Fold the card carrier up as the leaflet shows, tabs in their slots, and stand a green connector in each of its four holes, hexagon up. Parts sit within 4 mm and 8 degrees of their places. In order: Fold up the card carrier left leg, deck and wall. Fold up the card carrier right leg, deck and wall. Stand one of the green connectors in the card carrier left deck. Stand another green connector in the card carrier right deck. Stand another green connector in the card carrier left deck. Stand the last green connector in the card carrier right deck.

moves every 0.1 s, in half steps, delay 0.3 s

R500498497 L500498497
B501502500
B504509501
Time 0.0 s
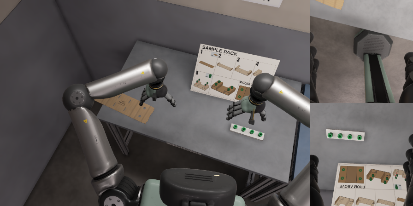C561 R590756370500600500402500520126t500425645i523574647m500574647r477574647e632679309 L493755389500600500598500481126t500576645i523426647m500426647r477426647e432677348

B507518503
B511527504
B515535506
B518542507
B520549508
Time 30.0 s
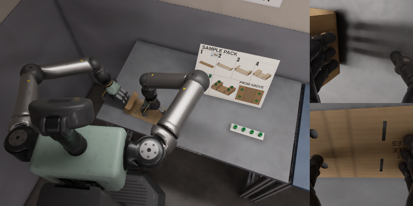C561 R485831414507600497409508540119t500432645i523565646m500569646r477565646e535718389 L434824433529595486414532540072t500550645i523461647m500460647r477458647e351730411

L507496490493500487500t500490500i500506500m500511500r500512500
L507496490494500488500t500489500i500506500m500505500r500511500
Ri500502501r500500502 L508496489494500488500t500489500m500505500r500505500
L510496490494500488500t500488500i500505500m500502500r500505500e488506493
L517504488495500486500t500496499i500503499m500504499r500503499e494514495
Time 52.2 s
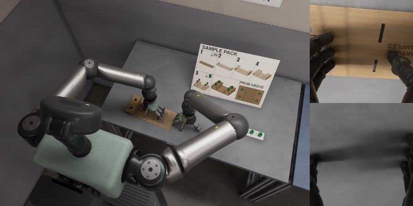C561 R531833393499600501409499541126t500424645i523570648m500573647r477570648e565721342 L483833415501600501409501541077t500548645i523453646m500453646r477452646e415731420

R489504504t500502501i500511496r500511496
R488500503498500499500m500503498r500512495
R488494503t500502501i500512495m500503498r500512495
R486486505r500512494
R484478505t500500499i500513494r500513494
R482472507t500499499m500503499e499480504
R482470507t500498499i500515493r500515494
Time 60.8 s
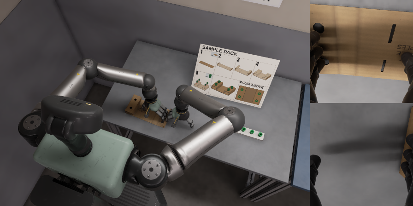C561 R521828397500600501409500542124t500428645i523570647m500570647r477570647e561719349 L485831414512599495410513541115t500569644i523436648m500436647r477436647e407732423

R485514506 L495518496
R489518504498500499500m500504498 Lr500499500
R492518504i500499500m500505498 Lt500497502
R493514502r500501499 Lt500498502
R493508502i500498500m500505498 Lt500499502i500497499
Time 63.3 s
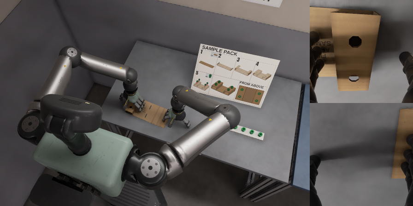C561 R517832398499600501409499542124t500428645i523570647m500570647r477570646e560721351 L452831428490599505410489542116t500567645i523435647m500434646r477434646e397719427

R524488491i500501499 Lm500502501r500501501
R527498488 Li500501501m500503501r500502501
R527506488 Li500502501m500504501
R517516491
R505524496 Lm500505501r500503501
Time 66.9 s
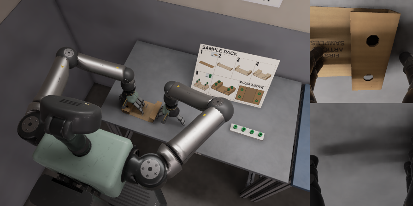C561 R509828402500600500409500542126t500424645i523574646m500575646r477574647e554720358 L451832429494600504409493542113t500567645i523422643m500437646r477433646e393720427

R497482508500498500500i500504499 Lm500495500
R492476511500496500500m500501500 Lm500494500
R487474510i500505499
R482478511m500502500 Lm500493500
R476484512i500505498
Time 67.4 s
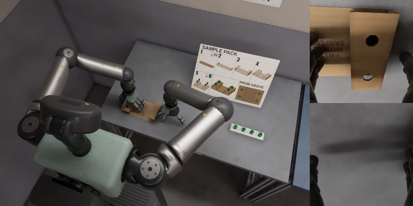C561 R509826403500600500409500541126t500424645i523572647m500572647r477574647e554718358 L451832429494600504409493542114t500568645i523434646m500436647r477434647e393720427

R472492514i500506497m500503499r500503499
R469500514m500504499 Lm500492499r500501500
R469510514i500508497m500505498r500504499 Lr500499500
R470516513
R485510506m500505498r500504499 Lm500492498
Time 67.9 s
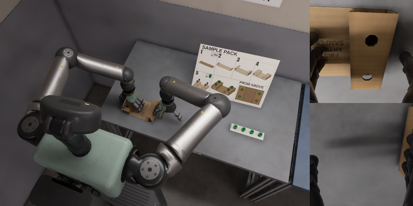C561 R504822406501600500408501540126t500424645i523571648m500571648r477571647e550717362 L451832429494600504409493542114t500567645i523434646m500436647r477435647e393720427

R508494496i500504498m500504498 Lm500492498
R530486487i500498501 Lr500500499
R539488482i500496502m500499500r500500499e523486477
R545500481i500495502r500498500e524492475 Lm500493499
R545514481i500496501m500497501e524500475
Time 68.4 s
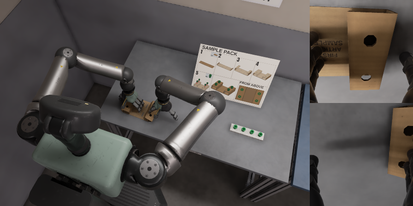C561 R501823407500600500408500540126t500424645i523579645m500577646r477576646e550718362 L450832429495600504409494542116t500567645i523434646m500434647r477433647e393720427

R536526482e516510482 L502508494
R523532490e509516492 L502486497504496511500i500500501
R509532494i500501500e503524500 L496474499504496511500r500500501
R500528497e495522506 L485476503m500503500
R494522498e492516511 L474492505m500506501
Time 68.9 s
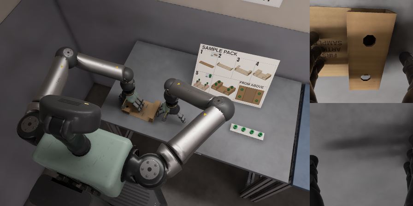C561 R511826403500600500408500540126t500424645i523573647m500574646r477574646e555718356 L450832429493600503409492541120t500567645i523434646m500430646r477434646e394720427

R490514500 L471506508
R490508500 L477520507
R496504499 L489534504i500500499m500502500
L497532500
L496526499
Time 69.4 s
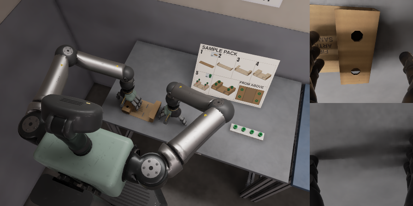C561 R511832403500600500409500540126t500424645i523574647m500574646r477574646e554722358 L446829431489599505409488540117t500568645i523434647m500433647r477434647e392719428

L496524499501498506500
Li500500501
hold
hold
Li500501501m500502501
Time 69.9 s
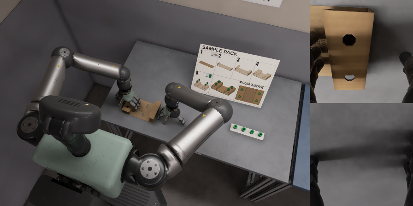C561 R511832403500600500408500540126t500424645i523574647m500574646r477574646e554722358 L445832431494600504409493540117t500568645i523434646m500433646r477434646e388720428

R504500498
Lr500500501
hold
Lm500502501
hold
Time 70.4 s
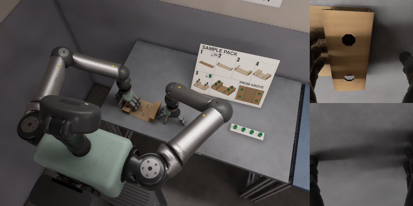C561 R511832403500600500409500540126t500424645i523574647m500574646r477574646e554722357 L445832431494600503409493541116t500568645i523434646m500433646r477434646e388720428

R499500502 Lr500499500
R492502507
R486506509 Li500501501
R484504508500498500500
R485500506
R486496505 Lm500503501
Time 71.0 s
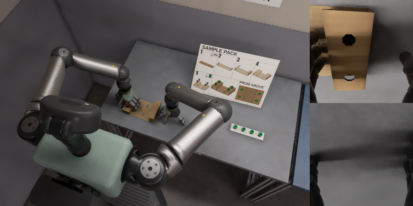C561 R509833404500600500409500540126t500424645i523574647m500574646r477574646e553723359 L445832431494600503409493541116t500568645i523434647m500434647r477434647e388720428

R489492504
R486486505
R484482508m500503499
R481480508i500504498r500504499 Lr500498500
R481482508m500506498r500506498
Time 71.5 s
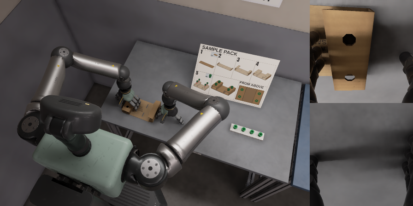C561 R507832405501600499408501540126t500424645i523571648m500571648r477571648e551723361 L445832431494600503409493541116t500568645i523434647m500434647r477435647e388720428

R480484510i500507497m500507498r500507498 Lr500497500
R476484512i500508497m500508497r500508497
R473488512i500509497m500509497r500509497
R473492512i500509496m500509496r500509496
Ri500508496m500508496r500508496 Lr500496500
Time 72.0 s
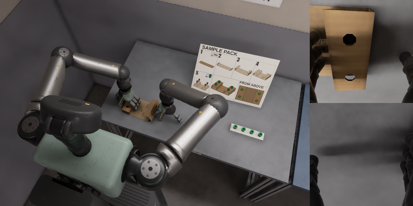C561 R504828406501600499408501540126t500424645i523570648m500570648r477570648e549721363 L445832431494600503409493541115t500568645i523435647m500434647r477435647e388720428

R488498506i500507496m500507496
Ri500507497m500507497r500507497
Rm500507497 Li500500499
Li500500499
hold
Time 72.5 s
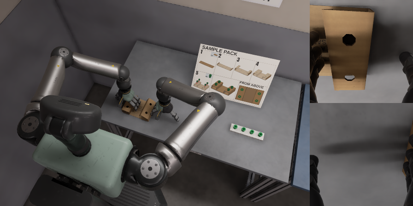C561 R501828407501600500408501540126t500424645i523574646m500574646r477574646e547721364 L445832431494600503409493540116t500567645i523434647m500434647r477434647e388720428

hold
Lr500496499
R492498504
R498496503i500505498m500505498
R507494498i500504498m500504498r500504498
R508492496502500507500t500504500i500496500m500496500r500497500 Li500500501
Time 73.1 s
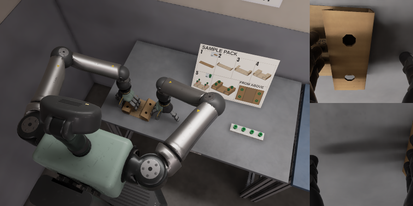C561 R501828407501600499408501540126t500424645i523575646m500575646r477575646e547721364 L445832431494600504409493540116t500567645i523434646m500434647r477434647e388720428

R504494495504500511500t500506500i500492501m500492501r500492501 Lm500503501
R500496497506500512500t500508500i500489501m500489501r500489501e524498478 Lr500496500
R498496496506500512500t500504500i500493501r500494501 L500520497
R497496498505500514500t500505500i500493500m500493500r500494500 Lm500504501r500497500
R496496499505500514500t500507500i500494500m500494500r500493500 Li500501501
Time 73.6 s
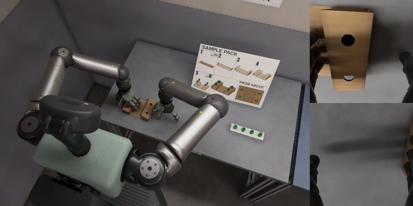C561 R501826407496600502408495539124t500429645i523571646m500571646r477571647e552720360 L445832432494600504409493540117t500567645i523433646m500433646r477433646e388720428

R496496499505500514500t500509500i500492500m500492500r500490500
R496496499506500515500t500508499i500491500m500491500r500489499 Lm500504501
R496496499506502512500t500507499i500489500m500490500r500489499
R493496500506500512500t500506500i500488500m500489500r500489500
R492494501505500514500t500507500i500488500m500488500r500489500
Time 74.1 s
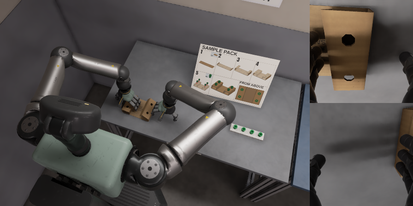C561 R500825406484598507409482539103t500438645i523560646m500559646r477559647e558722353 L445832431494600503409493540116t500567645i523434647m500434646r477434647e388720428

R493496500505500514500t500507500i500488500m500488500r500489500
R490496500505500514500t500508500i500488500m500488500r500488500
R490496500506500512500t500509500i500489500m500489500r500489500
R489496502507500513500t500510500i500489500m500488500r500489500 Lm500503501
R489496502506500515500t500510500i500490500m500489500r500490500 Lr500496499
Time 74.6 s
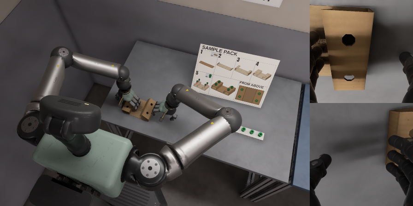C561 R498824406472595512412470538078t500447645i523543646m500543646r477543646e562724347 L445832431494600503409493540115t500567645i523434647m500434647r477434647e388720428

R489496502505500514500t500510500i500489500m500489500r500490500
R489496502506500512500t500510500i500495500m500495500r500495500
R486496502506500512500t500511500i500495500m500495500r500495500
R486496502505500514500t500512500i500497500m500497500r500496500
R484500505505502514500i500499500m500500501r500500501
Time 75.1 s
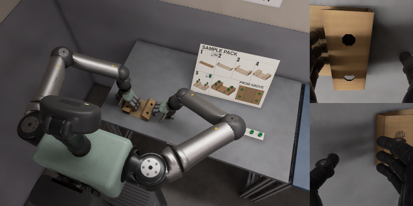C561 R494823407461590517417457536050t500459645i523527647m500527646r477528646e565727341 L445832431494600503409493540115t500568645i523434647m500434647r477434647e388720428

R477510510506502512500t500506498i500495499m500496499r500496499e498516499 Lm500502501
R472516511506500512500t500502500i500499500m500499500r500499500e494516508
R472516511504500511500t500503500i500499500m500498500
R474514511502500507500t500506499i500499500m500498500r500498500
R478508509t500514496i500494498m500493498r500493498
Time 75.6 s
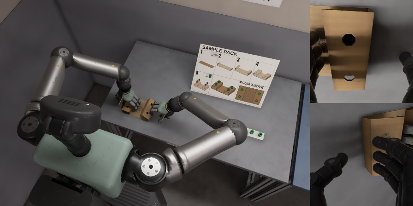C561 R489823409451584522423446534034t500472645i523523646m500524646r477524646e566731340 L445832431494600503409493540115t500568645i523434647m500434647r477434647e388720428

R481502508500500497500t500502500i500500501m500501500r500500501
R478500509496500492500i500501501m500503501r500502501
R478498509494500488500i500503501m500505502r500505502
R480498510495500486500r500505501 Lr500501500
R485498506496500489500i500501500r500505501 Lm500501501r500503500
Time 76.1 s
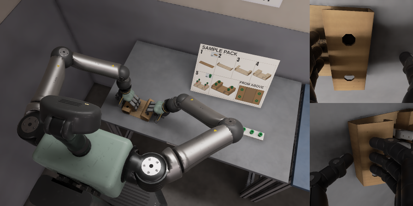C561 R483826411449583522424444533022t500480643i523520646m500520646r477519645e563733344 L445832431494600503409493540115t500568645i523434647m500435647r477433646e388720428

R490500503496500492500
R493500502r500501500
Rr500499500 Lm500500501
Li500499500
Rm500500499
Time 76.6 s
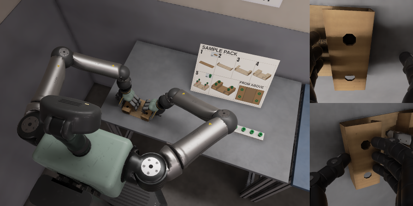C561 R479825413457588519419453535031t500474645i523523647m500523647r477525647e559731351 L445832431494600503409493541115t500567645i523435647m500435647r477434646e388720428

Rt500502500r500499500
R494500501496500495500
R490502503492498484500
R490502503492498484500t500503500m500500501 Lm500499501
R493502502496500492500
Rt500504500r500499500
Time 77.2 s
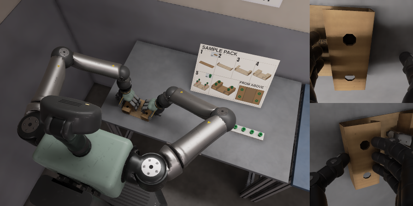C561 R479825413462591516417458536031t500474645i523523647m500523646r477523647e556729355 L445832431494600503409493540115t500567645i523435647m500435647r477434646e388720428

hold
Rt500505499
hold
R497502500498500496500 Li500499499m500499500
R497502500496500492500m500499499r500499499
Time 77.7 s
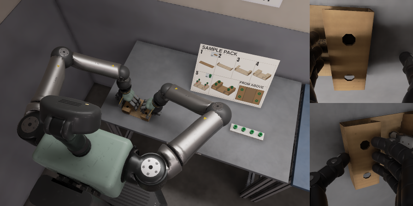C561 R478825413465593515415462537031t500474646i523523647m500523647r477523647e554728357 L445832431494600503409493540115t500567645i523434647m500434647r477434646e388720428

R497502500496500489500
R497502500494500488500 Li500499500
R497502500494500488500t500504499 Lr500500501
R497504500496500489500r500500501 Lr500501501
R499506502498500493500r500501501 Lm500499501
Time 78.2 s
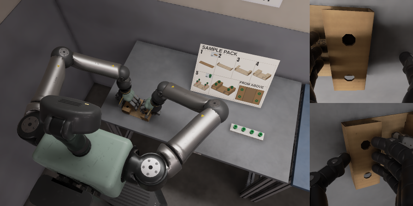C561 R478826413474596511412471538029t500475645i523523647m500522646r477522646e550727361 L445832431494600503409493540116t500567645i523434646m500434646r477433646e388720428

R500508500498500496500m500501501
hold
hold
R500504500 L504508495i500500501
R501498498t500502499i500501500m500502501r500502501 L506496495m500499501
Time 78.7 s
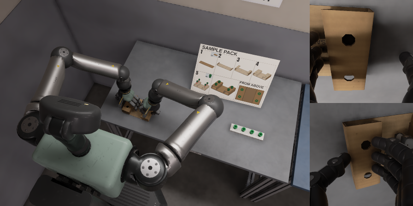C561 R478826413478597510411476539029t500475645i523523647m500523646r477523646e547726365 L445832431494600504409493540116t500567645i523434646m500434646r477433646e388720428

R504488498t500500499i500504500m500505501r500505501e496488505 L505476496r500501501
R505480496t500501499i500501500m500503500r500503501e499480504 L497454498i500501500r500500501
R502470494t500495500i500504500m500504500r500504500e503480500 L472436504501500498500r500499500
R503466492500498497500t500491501i500506500m500506500r500506500 L444432510496500492500m500501499r500500499
R508464493496500489500m500505500r500505499 L423444519494500488500
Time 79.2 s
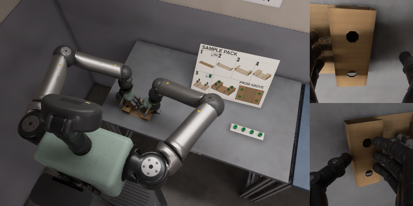C561 R479824414478597509411476539032t500476644i523525647m500526647r477526647e547723364 L446827432490599504409489540117t500567645i523434647m500433647r477434647e390717428

R513468493492500481500 L409464524494500488500
R515470494490500477500 L402474526493498487500
R516472492490500480500t500498500 L405476526493498487500
R512482494495500486500 L405476523494500488500
R506494495 L404476520495500486500e396498456
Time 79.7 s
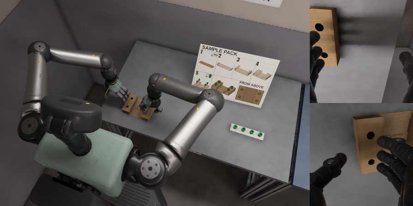C561 R482815412489599505409488539045t500468645i523531647m500531647r477531646e544716367 L425814437501600500408501540115t500567645i523434647m500434646r477434646e360710426

R504500495498500499500 L405478518494500488500e404498452
L411478518496500489500e416504451
L446486509498500493500e453504469
L483494502
hold
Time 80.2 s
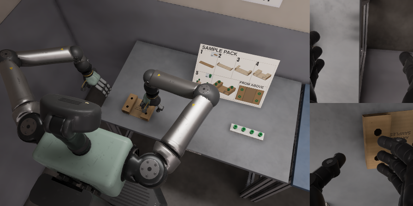C561 R484813411495600502408495540046t500467645i523531647m500531647r477531646e541713369 L400808443513599495409514539115t500567645i523434647m500434646r477434646e330709413

hold
hold
L498500496
R496498495 L499500494
R496500495
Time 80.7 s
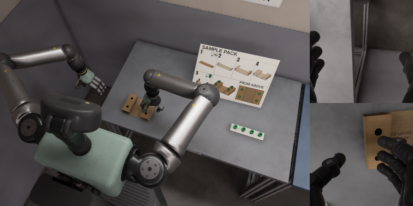C561 R484813411495600502408495540046t500467645i523531647m500531647r477531646e541713369 L398807444514599494409515539115t500567645i523434647m500434646r477434646e328709412

hold
hold
hold
hold
Rt500498500i500504501m500502500r500504501
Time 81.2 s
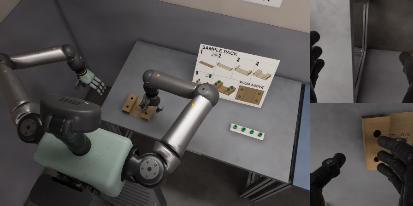C561 R483813411495600502408495540046t500467645i523531647m500531647r477531646e541713369 L397807444514599494409515539115t500567645i523434647m500434646r477434646e328709412

Rt500487503i500517502m500513502r500519502
Rt500476504i500543498m500528503r500539501
Rt500464501i500557489m500536500r500562485
Rt500469498i500547486m500531497r500548485
Rt500478496i500529487r500534482
Rt500487497i500516489
Rt500492497i500510492r500509493
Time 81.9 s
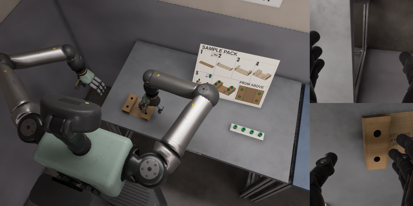C561 R483813411495600502408495540101t500442649i523578645m500561650r477578644e541713369 L397807444514599494409515539115t500567645i523434647m500434646r477434646e328710412

Rt500496499i500506495
R520490493500506500500t500502499m500497500
R557474485500514500500t500503501i500504496m500494502r500500501
R586472480500520500500t500510503i500500499m500484504r500496504e557478448
R601486476498522499500t500501500i500502498m500499500r500499500
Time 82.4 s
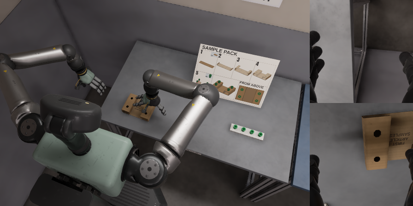C561 R483813411495600502409495540126t500425645i523599632m500573647r477602629e542713368 L397807444514599494409515539115t500567645i523434647m500434646r477434646e328710412

R605498477498524499500t500503499i500503497m500499499
R603504478498524499500t500504498m500499497
R604508479500522497500t500508498m500493498
R604508479500522497500t500510499m500491499r500504496
R603508478500524497500t500510500m500490500e533500447
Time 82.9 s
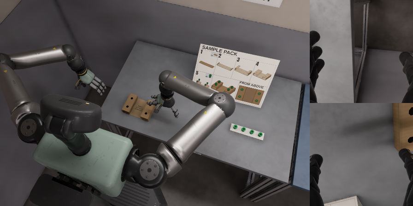C561 R508809406496600502418495558117t500431646i523599632m500566648r477599633e558711352 L398807443514599494409515539115t500567645i523434647m500434646r477434646e328709412

R603506478498524499500t500508500m500495500
R601504479500522500500t500506500m500494500
R605506477498522499500t500506500m500495500 L500498497
R604504476500524497500t500507500m500493500
R601502476500524497500t500508500m500491500e515502461
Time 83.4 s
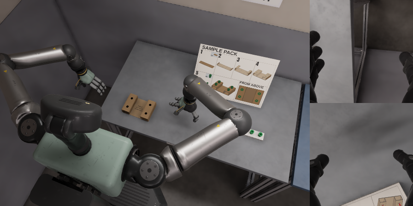C561 R539811400497600502434497575092t500444645i523599633m500554647r477598633e568712335 L397807443514599494409515539115t500567645i523434647m500434646r477434646e328710412

R601502476500522497500t500508500m500489500e510500470
R603500478498522499500t500508500m500489500e509502474
R601502476498522499500t500507500m500489500e506504482
R602506475500522497500t500507500m500495500e505506484
R598506477500522497500t500507500m500495500
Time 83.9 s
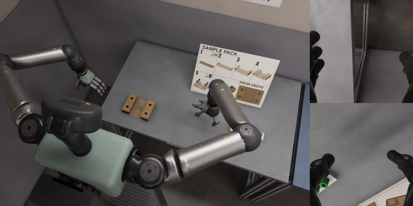C561 R565812394499600501450498587073t500452645i523599633m500542647r477598633e572713324 L398807443514599494409515539115t500567645i523434647m500434646r477434646e328709412

R587506478500520497500t500508500m500495500
R572510482498518499500t500509500m500495500
R555514487498514499500t500511500m500495500
R533514490500508497500t500505500m500495500
R515506494501504498500t500506500m500495500
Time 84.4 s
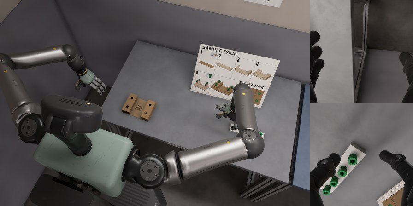C561 R591814388499600501469499595054t500461645i523599633m500533647r477598633e573716321 L398807443514599494409515539115t500567645i523434647m500434646r477434646e328710411

Rt500504499m500495499
Rt500512497i500501499m500485496r500502498
Rt500503499i500504496m500499500r500505496
Rt500501500i500503498r500502498
Ri500503498
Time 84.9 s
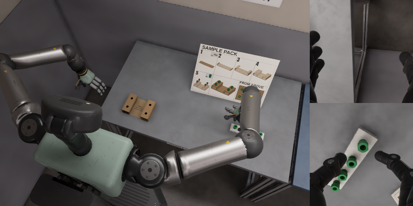C561 R597817387500600500474499597038t500470645i523599633m500526646r477598633e573717322 L398807443514599494409515539115t500567645i523434647m500434646r477434646e328710411

R497498500i500504496r500504496
Rr500504496
Ri500503497r500504497
Ri500502498r500504496
hold
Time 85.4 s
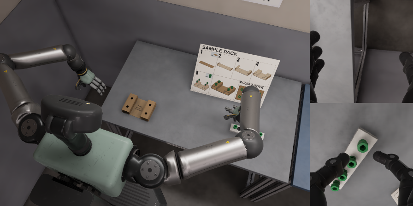C561 R597817387500600500474499597034t500473645i523599632m500525647r477597634e573717322 L398807443514599494409515539115t500567645i523434647m500434646r477434646e328710412

R498502499
R500520500498506499500r500502498
R503538502498510499500i500503498r500505495
R503536502500508500500
R500526500500504500500i500504496
R498518499i500503497
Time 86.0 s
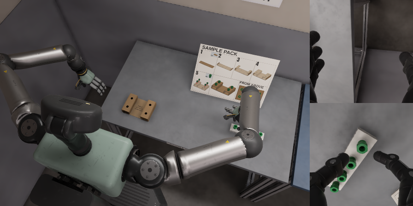C561 R597820387500600500477500597035t500473645i523598633m500526647r477597634e573719324 L398807443514599494409515539115t500567645i523434647m500434646r477434646e328710411

R497512498
R497506498
hold
hold
Rt500501500m500498500
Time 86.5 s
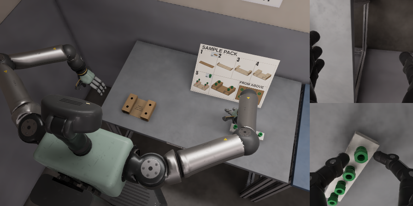C561 R597827388500600499480501598035t500473645i523602630m500526647r477598633e572722326 L398807443514599494409515539115t500567645i523434647m500434646r477434646e328710412

Rt500505500m500495500
hold
Rm500495500
Rt500504500m500495500
Rt500504500m500495500
Rt500504500m500495500
